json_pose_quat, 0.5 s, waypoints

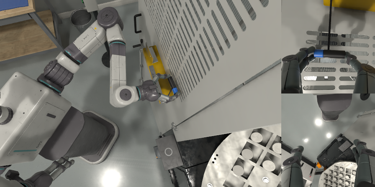R 328 -71 657, 0 0 -100, 0 100 0, 126, tips 0 -75 146, 12 74 147, -12 74 147. L 509 449 536, 62 70 -36, -75 66 -1, 74, tips 0 49 145, 12 -41 147, -12 -41 146. Camera 519 156 1270, -15 26 -96, 87 49 -1
{"right": {"position": [0.328, -0.071, 0.657], "rotation": [0.001, 0.001, 1.000, 0.000], "gripper": 0.126, "thumb": [0.000, -0.075, 0.146], "index": [0.012, 0.074, 0.147], "middle": [-0.012, 0.074, 0.147]}, "left": {"position": [0.509, 0.449, 0.536], "rotation": [0.517, -0.341, 0.751, 0.230], "gripper": 0.074, "thumb": [0.000, 0.049, 0.145], "index": [0.012, -0.041, 0.147], "middle": [-0.012, -0.041, 0.146]}}

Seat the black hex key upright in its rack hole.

{"left": {"position": [0.509, 0.449, 0.456], "rotation": [0.516, -0.341, 0.752, 0.230], "gripper": 0.058, "thumb": [0.000, 0.033, 0.145], "index": [0.012, -0.029, 0.146], "middle": [-0.012, -0.028, 0.145]}}
